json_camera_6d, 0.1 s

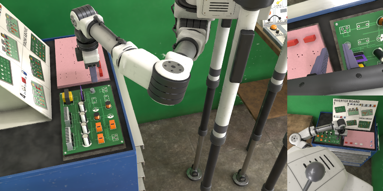R -174 -72 1091, 2 72 69, 23 67 -71, 34. Base. Camera 1732, -2 -72 -70
{"arm": {"position": [-0.174, -0.072, 1.091], "rotation": [0.972, -0.174, 0.155, 0.232, 0.668, -0.707], "gripper": 0.034}, "base": [0.000, 0.000, 0.000]}

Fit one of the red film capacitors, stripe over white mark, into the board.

{"arm": {"position": [-0.169, -0.090, 1.107], "rotation": [0.973, -0.175, 0.154, 0.232, 0.670, -0.705], "gripper": 0.034}, "base": [0.000, 0.000, 0.000]}
